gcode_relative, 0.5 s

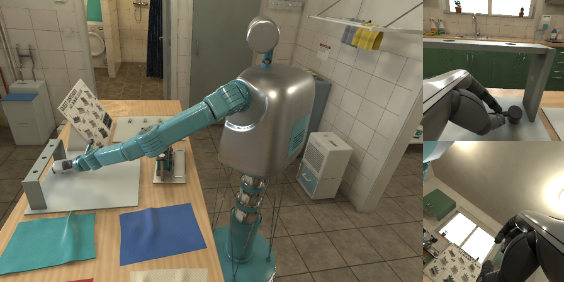R 332 -189 204, 40 84 -37, 16 33 93, 22, tips 17 21 106, 17 72 108, 6 44 74. L 591 631 29, 70 -18 -69, -35 -93 -11, 0, tips 14 -36 124, 18 -53 125, 6 -44 69. Base. Camera -436 982 740, 51 -70 -49, -78 -62 8

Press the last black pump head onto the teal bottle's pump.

T1 G91 G1 X0.0 Y0.0 Z0.0 A0.0 B0.0 C0.0 S22.3
T2 G91 G1 X-1.9 Y-1.2 Z3.7
T2 M100 (thumb) 1.2 1.5 0.4
T2 M100 (index) 0.6 1.0 -0.9
T2 M100 (middle) 0.0 -0.1 -4.3
